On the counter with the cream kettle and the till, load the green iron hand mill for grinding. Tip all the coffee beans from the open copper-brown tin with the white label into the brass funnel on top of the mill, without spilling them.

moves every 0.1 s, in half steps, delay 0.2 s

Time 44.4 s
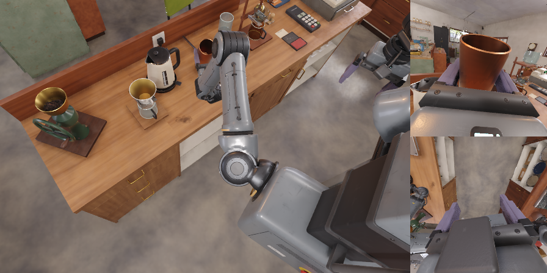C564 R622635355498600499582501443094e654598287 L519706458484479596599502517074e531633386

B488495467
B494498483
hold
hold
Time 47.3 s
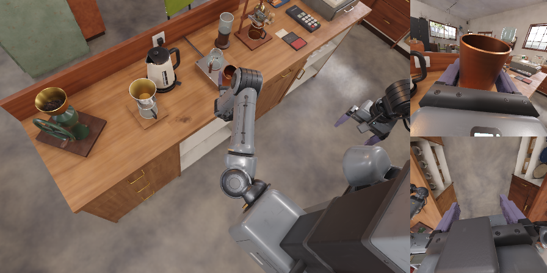C564 R633673339498600499572501431094e654635268 L547744457499479598600502501074e549672385

R500540500e500540500 L500538500e500540500
R500540500e500540500 L500540500e500540500
R500540500e500540500 L498540501e500540500
R500540500e500540500 L500540500e500540500
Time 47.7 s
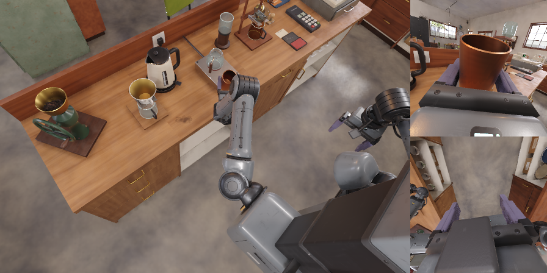C564 R633682339498600500572501431094e654644268 L547753457499479598600502501074e549681384

R500538500e500540500 L500538500e500538500
R500534500e502538499 L500532500e499534498
R500524500e500536497 L500524500e498526497
R500514500e500522497 L501514502
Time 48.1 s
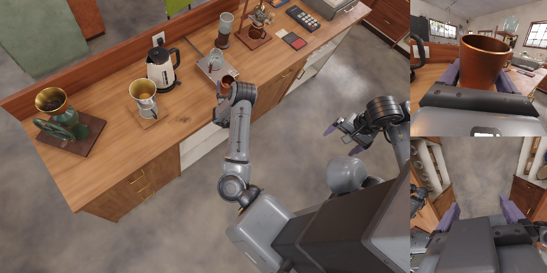C564 R633691339498600499572501431094e654653268 L547762457499479598600502501074e549690384

R500506500
hold
L500502500
hold
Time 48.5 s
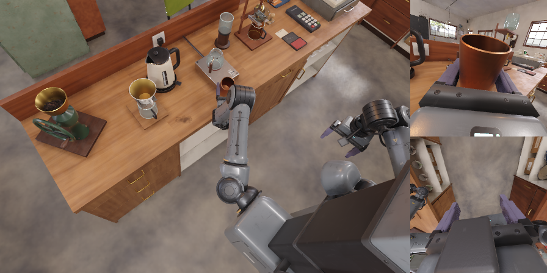C564 R633695339498600500572501431094e654658267 L547765457499479598600502501074e548693384

hold
L501504502497500500500
L504506505493502500500
L502510506487502499500
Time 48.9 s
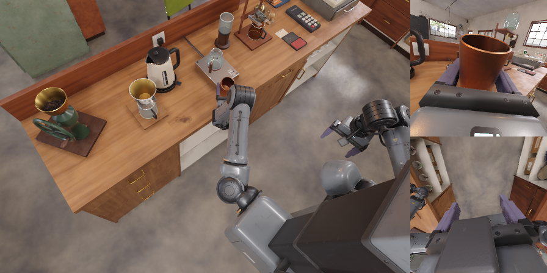C564 R633695339498600500572501431094e654657267 L547766457499479598600502501074e549693384

L503514508486502498500
L505518506484502499500
L505520506483502500500
L503522508482504498500
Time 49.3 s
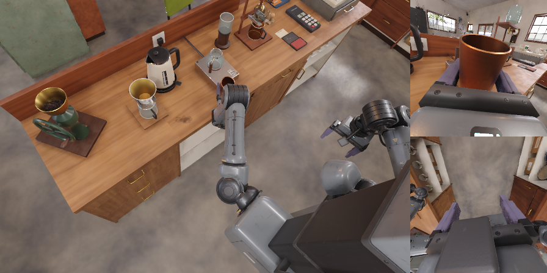C564 R633695339498600500572501431094e654657267 L548768458500487599600502500074e542691383

L504524509482504498500
L506528508482504498500
L505532506484502499500
L502532506487502499500
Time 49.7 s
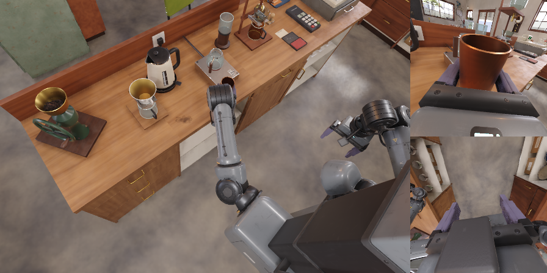C564 R633695339498600500572501431094e654657267 L549773460502500600600501498074e526691382

L501532504490502500500
L500530503
L500528500
L502520499
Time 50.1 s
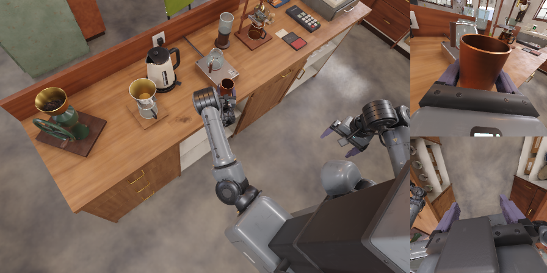C564 R633695339498600500572501431094e654657267 L550780461503510599600500496074e516696381

L502514499
hold
L498502501
hold
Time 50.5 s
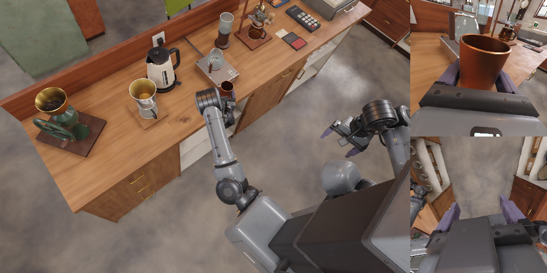C564 R633695339498600500572501431094e654657267 L550785461504511599600500496074e518699383

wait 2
L500500500
hold
L500502500
hold
L501502502
L501502502
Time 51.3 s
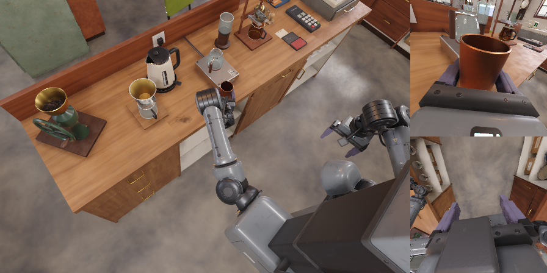C564 R633695339498600500572501431094e654657267 L550786461504511599600500496074e519700383

L500504500
hold
L500502500
L500502500
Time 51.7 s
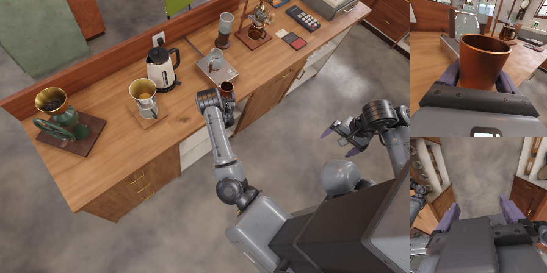C564 R633695339498600500572501431094e654657267 L550787461504511599600500496074e519700383

L500504500
hold
L500500500
hold
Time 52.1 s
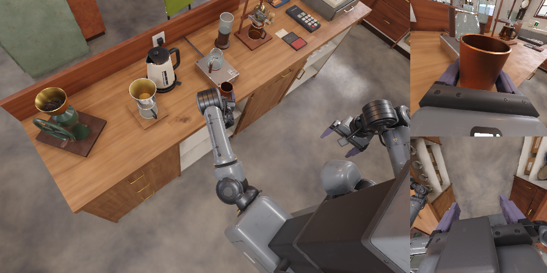C564 R633695339498600500572501431094e654657267 L550787461504511599600500496074e520701384

hold
hold
hold
hold
L500500500500500500520
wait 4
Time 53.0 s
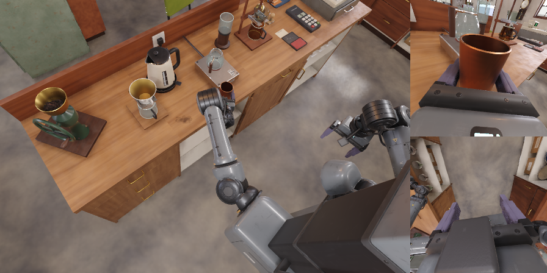C564 R633695339498600500572501431094e654657267 L550787461504511599600500496081e520701384

hold
hold
L500498493
L501498484
L501496474
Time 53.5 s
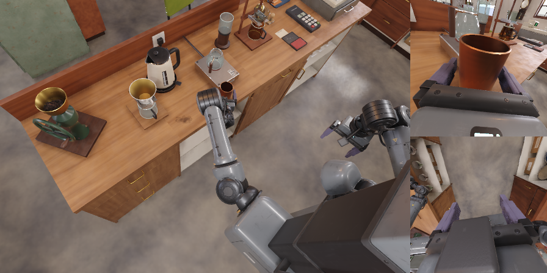C564 R633695339498600500572501431094e654657267 L550787461504511599600500496094e520701384

L498494467497500500500
L500490458
L499490451497500500500
L500488453496500501500
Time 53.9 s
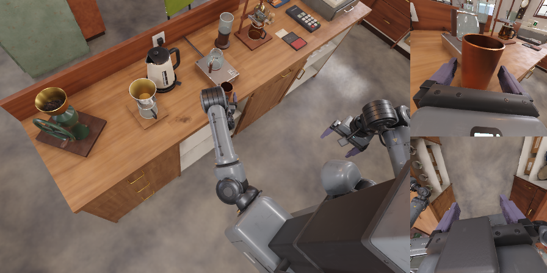C564 R633695339498600500572501431094e654657267 L550786455504512599600500496094e523697383

L500484456496500501500
L499482454496500501500
L500480456493498500500
L500480458493498500500
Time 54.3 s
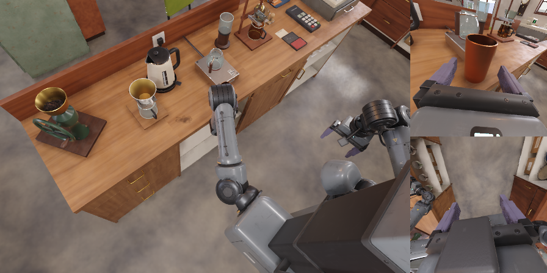C564 R633695339498600500572501431094e654657267 L549783444504515599600500496094e530691382

L497480458492500499500
L498476460490500500500
L498476460488500501500
L495478462490500500500
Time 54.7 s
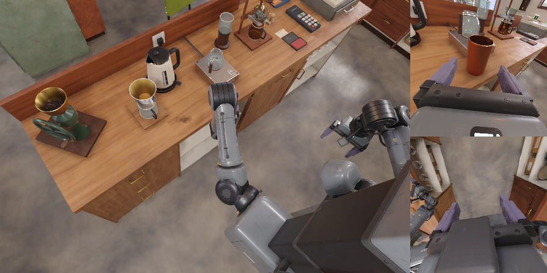C564 R633695339498600500572501431094e654657267 L549778434504522598600500496094e529683378

L495480466491500501500
L496480474493500500500
L498486477494500499500e385542450
L505494486496500501500e414544463
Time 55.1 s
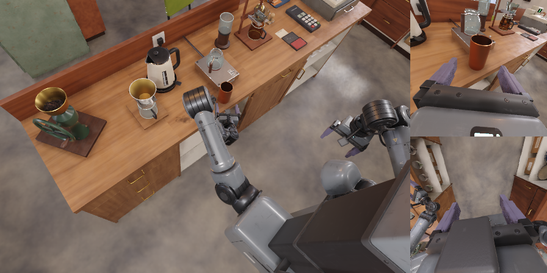C564 R633695339498600500572501431094e654657267 L548773425503530595600500497094e502681366

L508500494e465522486
Le496502498
Le500500500
Le500500500
